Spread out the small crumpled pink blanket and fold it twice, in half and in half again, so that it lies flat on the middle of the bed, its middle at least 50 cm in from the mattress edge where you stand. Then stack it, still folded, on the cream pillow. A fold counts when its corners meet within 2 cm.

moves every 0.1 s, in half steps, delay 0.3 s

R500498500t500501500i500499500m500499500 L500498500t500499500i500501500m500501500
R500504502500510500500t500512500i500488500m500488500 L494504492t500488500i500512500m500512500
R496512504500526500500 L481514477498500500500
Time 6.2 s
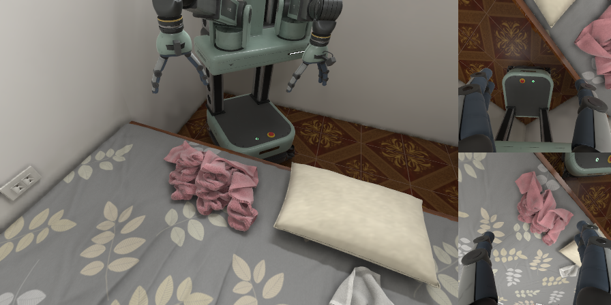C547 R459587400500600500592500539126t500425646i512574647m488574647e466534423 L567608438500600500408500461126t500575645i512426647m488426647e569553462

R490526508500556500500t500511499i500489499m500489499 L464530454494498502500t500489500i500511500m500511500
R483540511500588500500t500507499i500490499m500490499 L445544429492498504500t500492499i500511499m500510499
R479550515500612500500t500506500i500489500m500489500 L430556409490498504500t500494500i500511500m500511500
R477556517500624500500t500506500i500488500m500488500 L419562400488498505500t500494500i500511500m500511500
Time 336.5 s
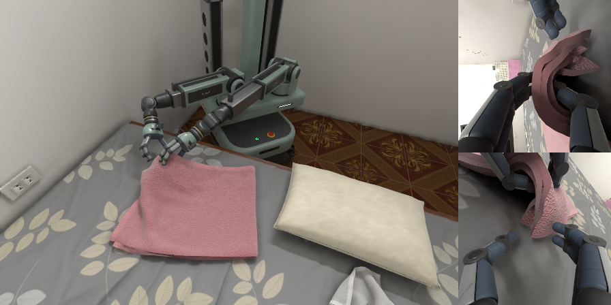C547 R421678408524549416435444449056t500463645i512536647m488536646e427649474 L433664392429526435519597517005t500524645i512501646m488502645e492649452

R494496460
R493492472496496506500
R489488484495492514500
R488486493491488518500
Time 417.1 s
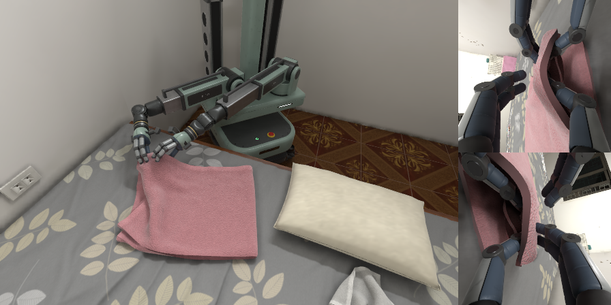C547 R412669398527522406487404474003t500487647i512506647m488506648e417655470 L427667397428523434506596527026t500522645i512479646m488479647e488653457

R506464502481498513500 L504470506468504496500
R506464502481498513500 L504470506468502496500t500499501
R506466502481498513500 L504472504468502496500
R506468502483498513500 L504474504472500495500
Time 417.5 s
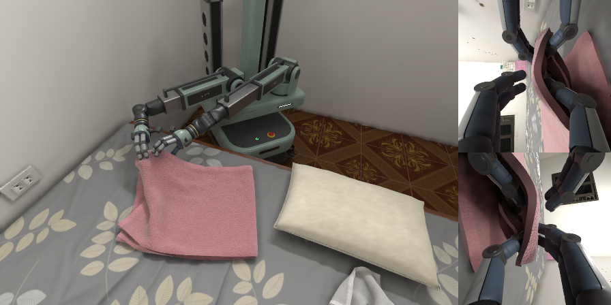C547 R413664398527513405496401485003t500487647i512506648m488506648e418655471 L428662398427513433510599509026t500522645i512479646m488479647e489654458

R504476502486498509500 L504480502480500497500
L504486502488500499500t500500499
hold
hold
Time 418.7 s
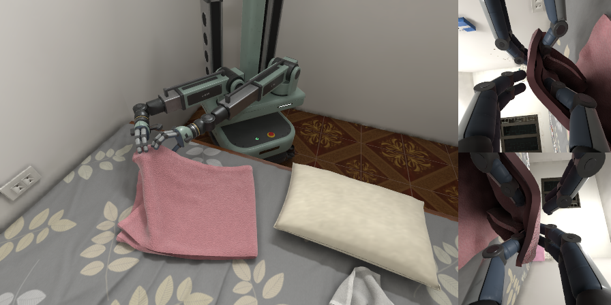C547 R414657398528504404494400494002t500487647i512507648m488507648e418654471 L428657399427501432513598488029t500524646i512478647m488478647e490655459

R496498500521498433500
R496500500523498433500 Lt500500499
R498500498523498435500
R498502498523498435500 L504498500
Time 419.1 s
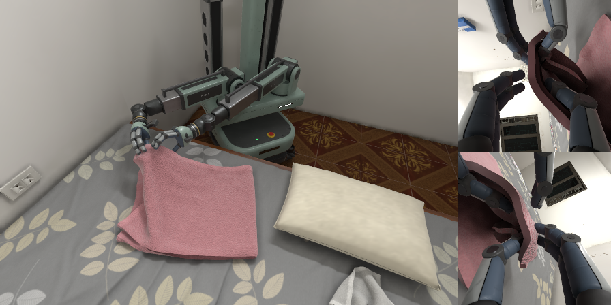C547 R414657398531503405456412483002t500487647i512506648m488507648e415655470 L429657399427501432513598488030t500524646i512477647m488477647e490655459

R498500498521498437500
R498500500514498455500
R500498500 Lt500499500
hold
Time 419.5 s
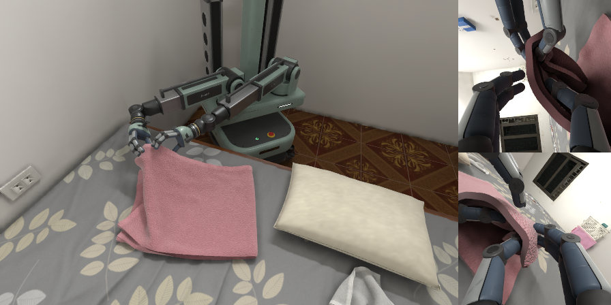C547 R413658398533504406430434473002t500487647i512505647m488507648e414655470 L429657399427501432513598488030t500525645i512477647m488477647e490655459

R502498500502500498500 Lt500499501
hold
hold
hold
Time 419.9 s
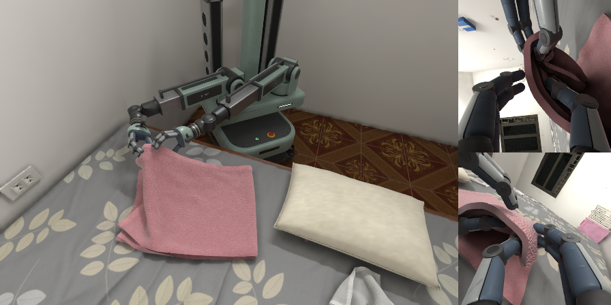C547 R413658398534503406421447470001t500487647i512505647m488507648e413656469 L429657399427501432513598488030t500524645i512477647m488477647e490655459

L502498496513500511500t500494500i500505500m500505500
L504498494527500525500
L506498490536500534500t500494500m500505500
L506498490540500536500t500494500i500505500m500505500
L506500490540500536500t500494500i500505500m500505500
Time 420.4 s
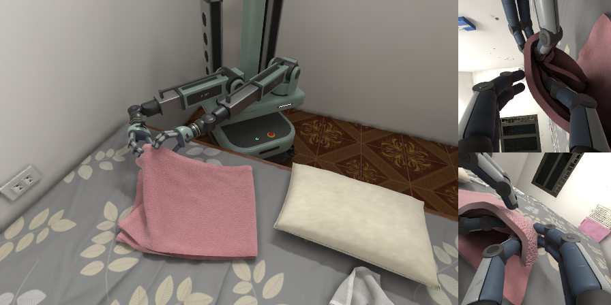C547 R413658398534504406421447469001t500487647i512505647m488507648e413655469 L429657399427501432509599492026t500522646i512479647m488479647e490655459

L504502490538500536500t500494499i500505500m500505500
L502502494532500531500t500493499i500505500m500505500
L502504496525500525500t500494499i500505500m500505500
L502504498521500519500t500494500i500505500m500505500
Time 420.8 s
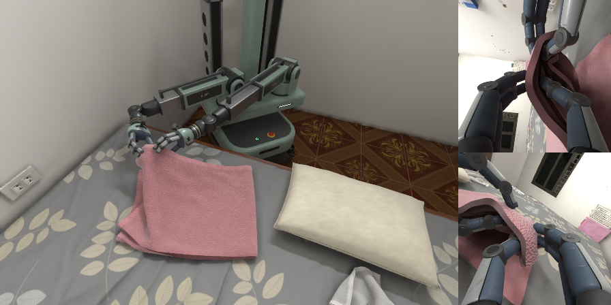C547 R413658398534504406421447469001t500487647i512505647m488507648e413655469 L430657397426501432491599512015t500516646i512484647m488484647e491656458

L502504500517500517500t500494500i500505500m500506500
L500504500517500515500t500493499i500506499m500507499
L500504500515500515500t500498499i500506500m500508499
L500502500510500510500i500507499m500509498
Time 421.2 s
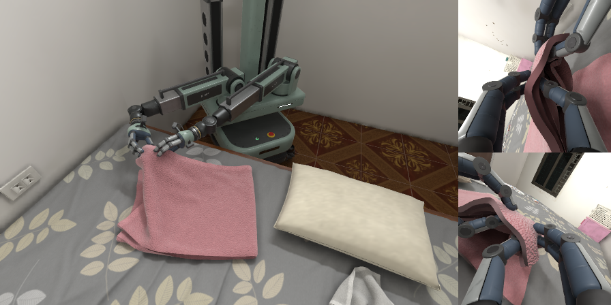C547 R413658398534504406421447469001t500487647i512505647m488507648e413655469 L430658396426501433474592530006t500512647i512489647m488488647e491657457

L500500500506500506500i500507499m500504498
Li500508499
Lt500489496i500506497m500508497
Lt500479490i500514493m500517493
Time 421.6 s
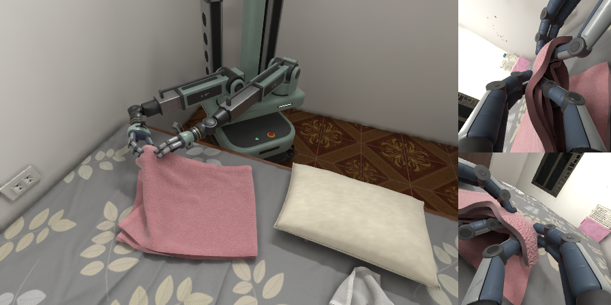C547 R413658398534504406421447469001t500487647i512505647m488507648e413655469 L430659396426501433467587537005t500513647i512492648m488491648e491658457

Lt500469483i500521488m500524489
Lt500468481i500523487m500525487
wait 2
R502496502489500527500 L502496502489500488500
R502496502479500555500 L502496502477500479500
R504496504470500574500 L500496502469500471500
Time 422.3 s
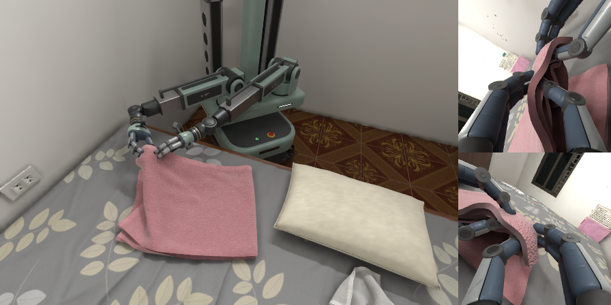C547 R413658398534504406421447469001t500487647i512505647m488507648e413655469 L430659396426501433467587537001t500511647i512494647m488492647e491657457

R504496504468500580500 L500496502466500470500
R506496504468500582500 L500496502466500468500
R506498502470502582500 L500496504466500468500
R506500502470502582500 L500498504466500470500
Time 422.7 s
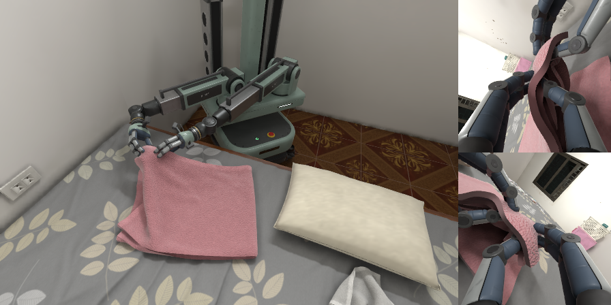C547 R413658398533503406437427476001t500487647i512506647m488506648e414656470 L430659397426501433476593528001t500511646i512494647m488493647e491657457

R506500502472502577500 L500498502467500472500
R504498502481502557500 L500498502477500479500
hold
L500496500496500496500
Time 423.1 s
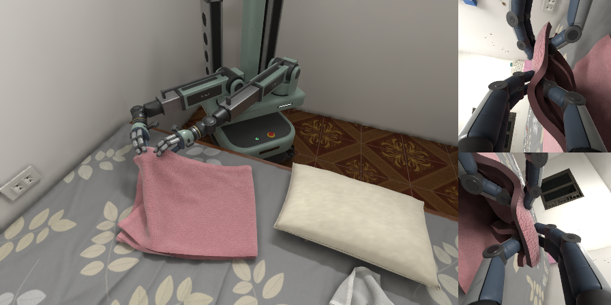C547 R414658398532501405484401494001t500488646i512506648m488505648e416657470 L430659397426501432496600506000t500511646i512494647m488493647e491657458

hold
hold
hold
hold
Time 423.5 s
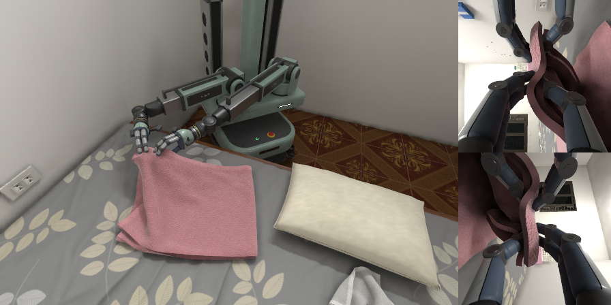C547 R414658399531500405503400501001t500488646i512506648m488505648e416657471 L429659397427501432504600498000t500511646i512494647m488493647e490657458

R502496500t500512495i500492496m500492496
R502494500t500505497i500499498m500499498
R502492500t500498499i500506499m500507499
R502490502t500496499i500508499m500509499
R500490502t500495499i500508499m500509499
R500490502i500507499m500507499 L502496500
